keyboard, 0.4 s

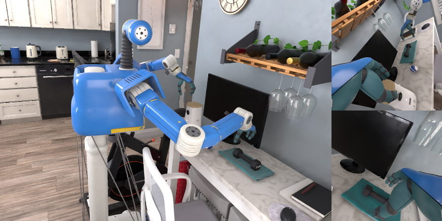R 442 559 1155, -8 94 32, 87 -10 49, 77, tips 15 1 124, 21 93 126, 4 93 125. L 156 427 1483, 9 100 -1, -98 9 19, 46, tips 15 -16 124, 21 -77 125, 4 -77 125. Base. Camera 1654, 2 35 94, 100 -6 0

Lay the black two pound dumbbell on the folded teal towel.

R> a35 r47 s10 k4 j1 x1
